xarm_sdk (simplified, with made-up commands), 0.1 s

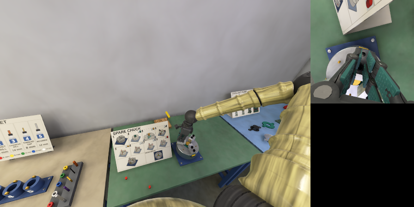R 524 -424 153, 9 13 -99, 78 -63 -1, 13. Base. Camera 131 -36 834, 76 -33 -57, -40 -92 0
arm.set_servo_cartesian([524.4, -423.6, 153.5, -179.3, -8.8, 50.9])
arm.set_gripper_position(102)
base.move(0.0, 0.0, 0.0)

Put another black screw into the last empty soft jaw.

arm.set_servo_cartesian([524.1, -425.1, 152.1, -179.3, -8.8, 50.9])
arm.set_gripper_position(255)
